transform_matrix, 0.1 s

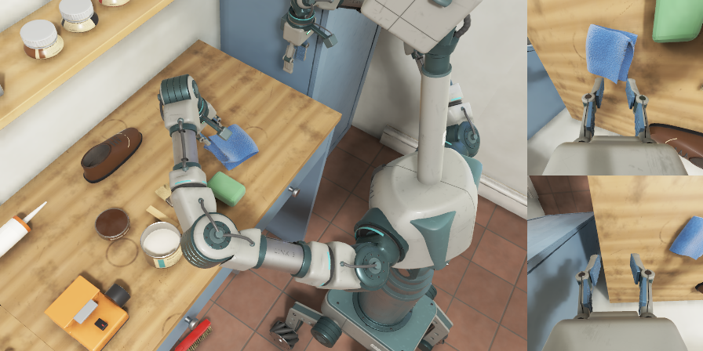R 536 -118 156, 0 0 -100, -5 100 0, 50. L 571 176 98, -3 -38 -93, 6 92 -38, 37. Camera 23 733 1052, 32 -47 -82, -78 -62 5
right matrix: -0.998 -0.055 -0.003 0.536 -0.055 0.998 0.001 -0.118 0.003 0.001 -1.000 0.156; gripper: 0.050
left matrix: -0.998 0.064 -0.027 0.571 0.070 0.924 -0.375 0.176 0.001 -0.376 -0.926 0.098; gripper: 0.037

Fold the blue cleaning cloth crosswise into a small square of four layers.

right matrix: -0.998 -0.055 -0.003 0.535 -0.055 0.999 0.001 -0.118 0.003 0.001 -1.000 0.156
left matrix: -0.995 0.089 -0.055 0.587 0.105 0.835 -0.541 0.182 -0.002 -0.544 -0.839 0.085; gripper: 0.030
